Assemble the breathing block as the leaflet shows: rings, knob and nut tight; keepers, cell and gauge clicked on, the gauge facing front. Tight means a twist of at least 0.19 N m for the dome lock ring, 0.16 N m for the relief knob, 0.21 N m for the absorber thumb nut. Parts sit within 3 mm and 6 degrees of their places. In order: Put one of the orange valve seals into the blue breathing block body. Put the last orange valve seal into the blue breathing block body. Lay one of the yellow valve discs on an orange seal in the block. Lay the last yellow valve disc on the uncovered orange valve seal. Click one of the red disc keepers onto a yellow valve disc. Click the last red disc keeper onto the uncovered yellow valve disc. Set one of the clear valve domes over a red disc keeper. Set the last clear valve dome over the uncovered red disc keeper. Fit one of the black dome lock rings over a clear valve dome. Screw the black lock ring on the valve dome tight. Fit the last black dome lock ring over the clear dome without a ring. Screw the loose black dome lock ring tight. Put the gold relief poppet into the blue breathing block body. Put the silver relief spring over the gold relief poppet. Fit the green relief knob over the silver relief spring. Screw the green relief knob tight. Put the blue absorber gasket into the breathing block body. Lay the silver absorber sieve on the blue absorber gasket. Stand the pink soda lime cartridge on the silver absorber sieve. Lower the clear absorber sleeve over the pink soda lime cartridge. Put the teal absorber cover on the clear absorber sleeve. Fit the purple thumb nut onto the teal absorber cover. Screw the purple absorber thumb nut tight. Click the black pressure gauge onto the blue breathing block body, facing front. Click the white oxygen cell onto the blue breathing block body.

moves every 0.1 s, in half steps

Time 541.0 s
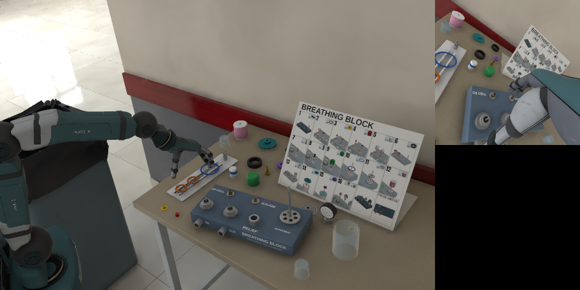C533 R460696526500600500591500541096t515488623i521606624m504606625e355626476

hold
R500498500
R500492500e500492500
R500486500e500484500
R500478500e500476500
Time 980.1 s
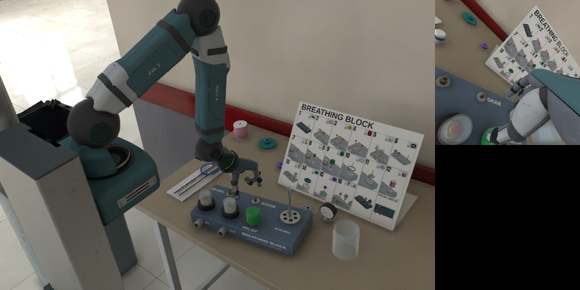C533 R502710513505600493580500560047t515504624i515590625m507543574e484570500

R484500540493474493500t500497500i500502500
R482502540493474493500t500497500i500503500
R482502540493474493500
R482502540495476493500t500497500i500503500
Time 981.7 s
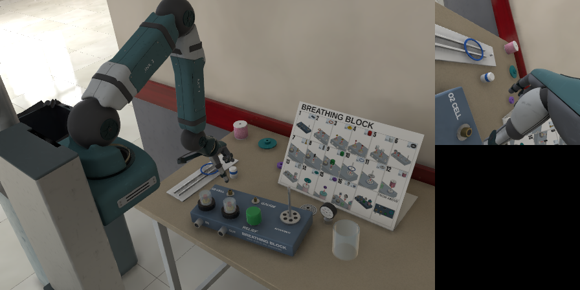C533 R487715548538592495518498598065t515492624i515602625m507543574e467577525

R472518552499478492500t500498500i500502500
R469518554501478492500
R469520556502478490500t501498499i501502499
R471522558502478490500
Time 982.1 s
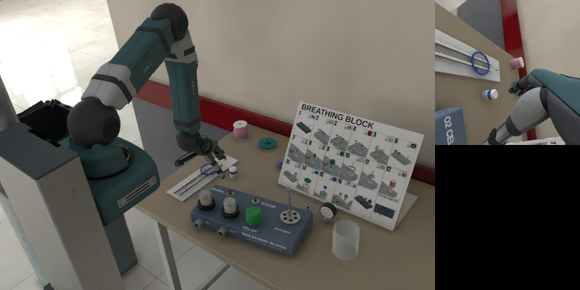C533 R481719560545589502502497600067t515490624i515602625m507543574e461583531

R469522556501480492500t500498500i500504499
R467524558503480492500t500499500
R466526562503480492500
R468530564503482492500i500503499
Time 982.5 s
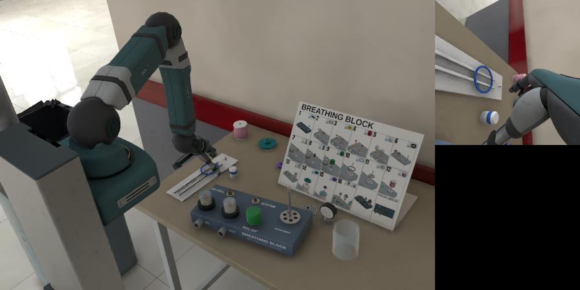C533 R475724573549586510487496599070t515488623i515604624m507543574e455590537

R470534564503484494500
R473534557503488496500
R477532547502490500500
R482526536
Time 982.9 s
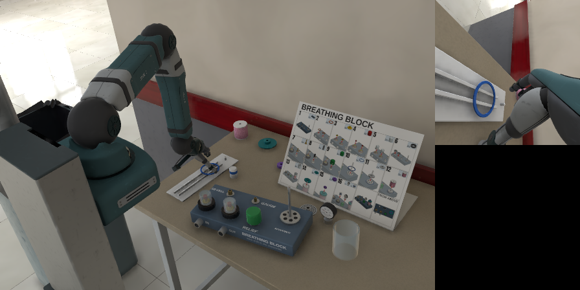C533 R470730584551585516478495597071t515488623i515605624m507543574e450598541

R486518526500496500500
R491510517
hold
R498500502502500500500
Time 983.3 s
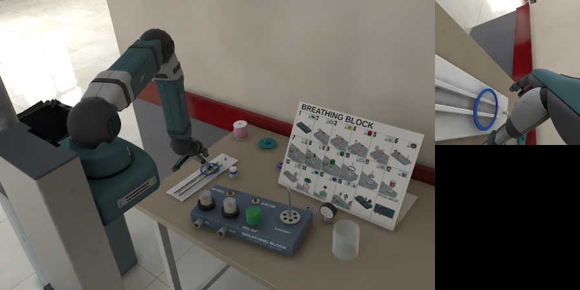C533 R468734588550585517475495597071t515488623i515605624m507543574e448601542

hold
hold
hold
Ri501500500m499500503
Ri502500500m499503518
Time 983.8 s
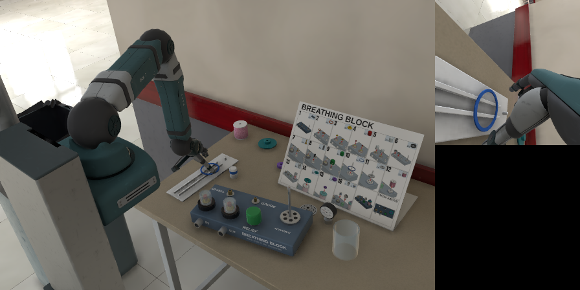C533 R468734588550585517475495597070t515488623i516605624m506543576e448601542

Ri504501500m498522541
Ri505502500m498545545
Rm499554533
Rm500544513
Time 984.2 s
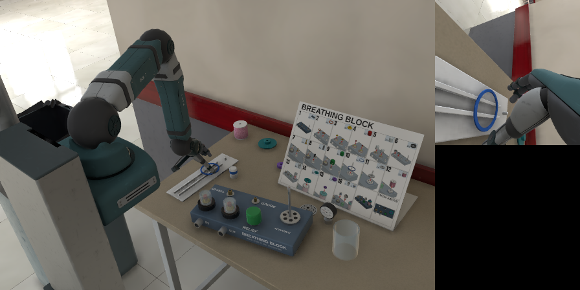C533 R468734588550585517475495597094t515488623i521605624m504590626e448601542

Rm500524502
Rm500511499
Rt500502501i500497501m500501499
R498502500t500503501i500498501m500499500
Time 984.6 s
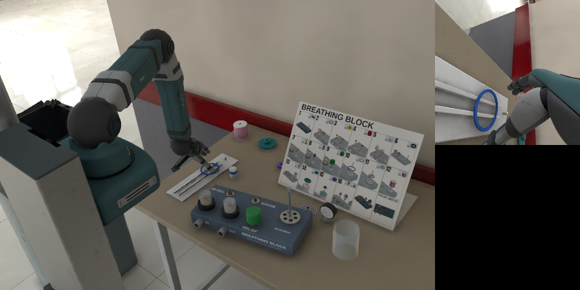C533 R468734588550585517475495597096t515489623i521604625m504605625e448601542

R498508498t500502501i500498501m500498500
R498510498t500502501i500497501
R498512498t500506501i500495501m500498500
R496512497t500503501i500499500m500500499
